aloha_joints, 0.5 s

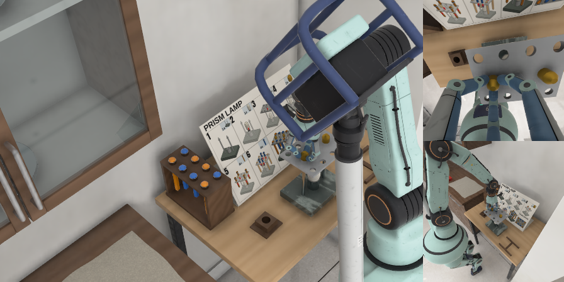R joints 6 6 130 2 37 114, 336 -38 978, 1 0 -100, -53 -85 0, 18, tips 0 -18 146, 14 8 146, -15 9 147. Torso joints 280. Base. Camera -539 819 2231, 61 -38 -70, -59 -80 -9
[0.112, 0.096, 2.266, 0.028, 0.642, 1.991, 0.13, 0.000, -0.018, 0.146, 0.014, 0.008, 0.146, -0.015, 0.009, 0.147, 0.280, 0.000, 0.000, 0.000]

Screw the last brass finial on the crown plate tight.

[0.113, 0.080, 2.262, 0.031, 0.663, 1.809, 0.15, 0.000, -0.020, 0.146, 0.016, 0.009, 0.146, -0.017, 0.010, 0.147, 0.280, 0.000, 0.000, 0.000]
